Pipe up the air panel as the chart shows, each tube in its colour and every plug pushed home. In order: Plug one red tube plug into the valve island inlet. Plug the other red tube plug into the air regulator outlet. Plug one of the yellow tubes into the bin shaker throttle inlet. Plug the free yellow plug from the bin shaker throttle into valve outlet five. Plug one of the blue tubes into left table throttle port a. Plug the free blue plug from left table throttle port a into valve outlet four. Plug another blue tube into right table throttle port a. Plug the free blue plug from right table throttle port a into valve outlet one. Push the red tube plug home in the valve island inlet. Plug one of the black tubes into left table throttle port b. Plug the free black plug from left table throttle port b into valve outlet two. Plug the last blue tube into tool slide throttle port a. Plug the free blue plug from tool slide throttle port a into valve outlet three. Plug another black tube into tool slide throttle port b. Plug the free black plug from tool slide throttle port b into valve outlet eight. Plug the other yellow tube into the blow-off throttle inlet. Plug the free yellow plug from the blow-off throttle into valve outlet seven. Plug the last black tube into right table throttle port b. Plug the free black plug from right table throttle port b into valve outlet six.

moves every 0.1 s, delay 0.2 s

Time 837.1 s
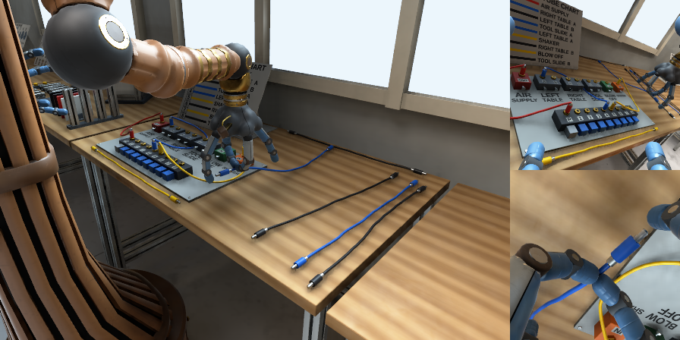C527 R491604468500600500447500585000t500491666i580500682m500510666r379500674e447515376 L337564543598498518504405468196t500610679i610500679m500391679r391500679e287495455

hold
Ri497500499
hold
Ri497500499
Ri495499499
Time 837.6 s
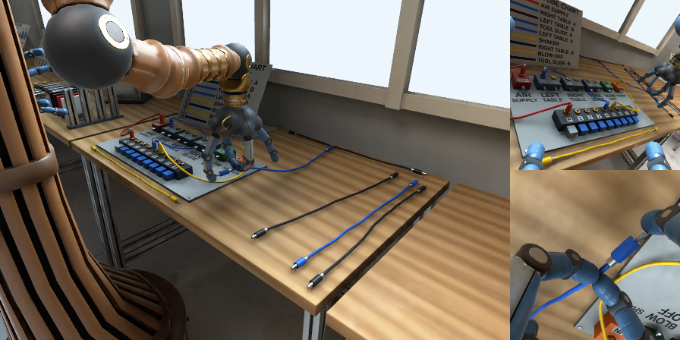C527 R491604468500600500447500585000t500491666i574500682m500510666r379500674e447515376 L337564543598498518504405468196t500610679i610500679m500391679r391500679e287495455

hold
hold
hold
Ri496500500
hold
